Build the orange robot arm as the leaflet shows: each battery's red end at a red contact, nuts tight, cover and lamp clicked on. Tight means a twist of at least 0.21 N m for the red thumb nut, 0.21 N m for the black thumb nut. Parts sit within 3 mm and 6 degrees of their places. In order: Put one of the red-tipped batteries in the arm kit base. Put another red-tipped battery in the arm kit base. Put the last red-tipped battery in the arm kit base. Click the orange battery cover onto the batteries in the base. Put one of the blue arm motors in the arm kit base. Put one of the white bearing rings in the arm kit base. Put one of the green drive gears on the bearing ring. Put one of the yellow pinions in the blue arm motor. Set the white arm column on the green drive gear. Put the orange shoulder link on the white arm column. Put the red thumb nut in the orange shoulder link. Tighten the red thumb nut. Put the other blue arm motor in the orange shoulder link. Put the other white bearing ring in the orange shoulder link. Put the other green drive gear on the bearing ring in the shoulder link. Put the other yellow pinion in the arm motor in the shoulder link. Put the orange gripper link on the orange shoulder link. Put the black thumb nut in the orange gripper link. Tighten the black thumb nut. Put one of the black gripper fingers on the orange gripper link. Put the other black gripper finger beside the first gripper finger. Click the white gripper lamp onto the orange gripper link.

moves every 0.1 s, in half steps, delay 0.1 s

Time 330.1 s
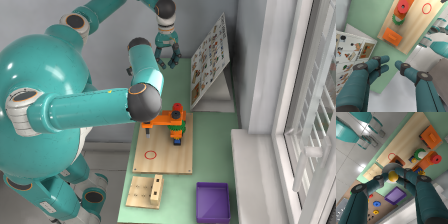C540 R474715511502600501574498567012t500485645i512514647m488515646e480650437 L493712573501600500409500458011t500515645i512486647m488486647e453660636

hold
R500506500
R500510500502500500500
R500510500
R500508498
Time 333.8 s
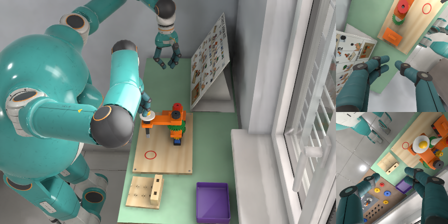C540 R467701484502600502574498567053t500465645i512535646m488535646e466643408 L493712573501600500409501458011t500515645i512486647m488486647e453660636

Lt500520500i500479500m500480500
Lt500518500i500482500m500482500
Lt500511500
hold
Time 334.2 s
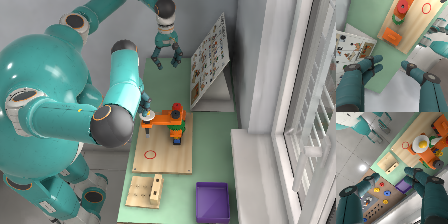C540 R467701484501600502574498567053t500465645i512535646m488535646e466643408 L493712573501600500409501458046t500532646i512469647m488470647e453660636

hold
hold
hold
hold
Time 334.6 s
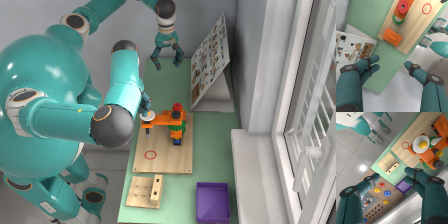C540 R467701484501600502574498567053t500465645i512535646m488535646e466643408 L493712573501600500409501458055t500537645i512465647m488464647e453660636

hold
hold
hold
hold
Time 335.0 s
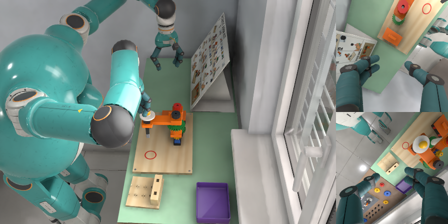C540 R467701484501600502574498567053t500465645i512535646m488535646e466643408 L493712573501600500409501458055t500537645i512465647m488464647e453660636

done
